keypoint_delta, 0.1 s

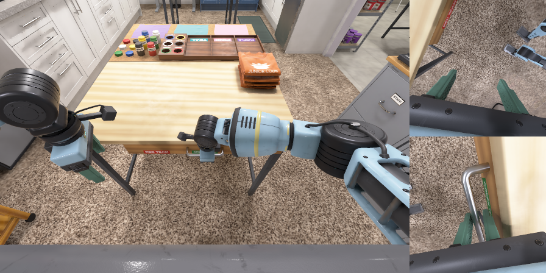R 8 564 337, 0 98 21, 0 -21 98, 21. L -272 377 202, 0 100 0, 35 0 -94, 80. Base. Head 0 53. Camera 1269, 0 80 60, 100 0 0

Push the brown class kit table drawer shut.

R500499496501501493501499506 L500500500 B500500500
